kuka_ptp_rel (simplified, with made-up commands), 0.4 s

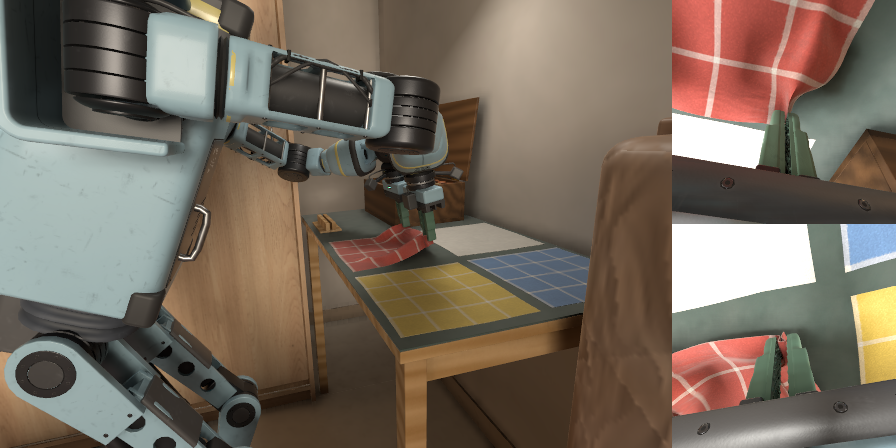R joints 104 -4 -96 61 -107 76 -112, 569 65 829, 18 0 -98, -1 -100 0, 8. L joints 79 33 -58 91 53 -92 46, 571 207 828, 18 0 -98, 1 100 0, 2. Torso joints 423. Base. Camera 165 -676 1073, 22 94 -24, 97 -24 -6

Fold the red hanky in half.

R: PTP_REL {A1 3.09, A2 3.61, A3 -0.19, A4 12.90, A5 -2.12, A6 2.58, A7 9.15}
R: GRIP(4.4)
L: PTP_REL {A1 -0.94, A2 3.67, A3 1.62, A4 10.34, A5 0.12, A6 -3.18, A7 4.92}
L: GRIP(0.0)
